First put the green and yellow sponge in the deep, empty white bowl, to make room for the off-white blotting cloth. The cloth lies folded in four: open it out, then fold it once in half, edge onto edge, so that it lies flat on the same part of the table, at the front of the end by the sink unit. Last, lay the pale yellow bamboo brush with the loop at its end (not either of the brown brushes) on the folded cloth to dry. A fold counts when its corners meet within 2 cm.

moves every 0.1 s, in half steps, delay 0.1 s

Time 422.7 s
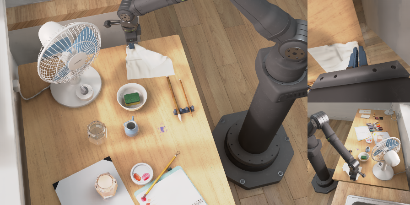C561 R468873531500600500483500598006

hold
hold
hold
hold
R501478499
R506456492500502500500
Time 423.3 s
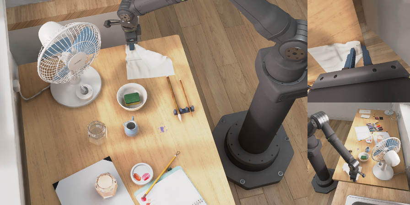C561 R468873531500600500483500598022

R524456470500506500500
R543474449500510500500
R554490435500512500500
R560498430500514500500
R560502427500514500500
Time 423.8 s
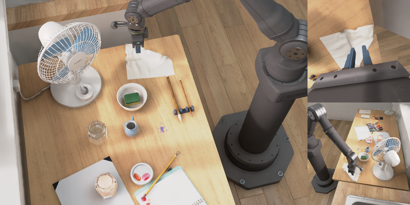C561 R477865519500600500490500599022

R562502428500512500500
R556504434499512499500
R547502445499510499500
R535502459499508499500
R522500474
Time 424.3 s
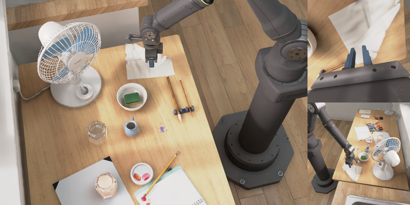C561 R491866502500600500501500600022

R510500488500502500500
hold
hold
hold
R486510508497518500516
R475520515497534500500
